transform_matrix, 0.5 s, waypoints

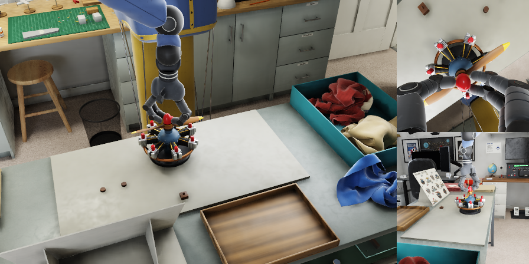R 694 -222 158, -5 -6 -100, -65 -75 8, 27, tips 0 -25 158, 15 24 160, -15 24 160. Base. Camera 1808 -508 1014, -74 26 -62, 35 94 -1
matrix: 0.755 -0.654 -0.051 0.694 -0.656 -0.753 -0.055 -0.222 -0.002 0.075 -0.997 0.158; gripper: 0.027; thumb: 0.000 -0.025 0.158; index: 0.015 0.024 0.160; middle: -0.015 0.024 0.160
base: 0.000 0.000 0.000

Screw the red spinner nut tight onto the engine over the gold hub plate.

matrix: 0.961 0.278 0.019 0.694 0.278 -0.958 -0.074 -0.221 -0.003 0.077 -0.997 0.158; thumb: 0.000 -0.025 0.159
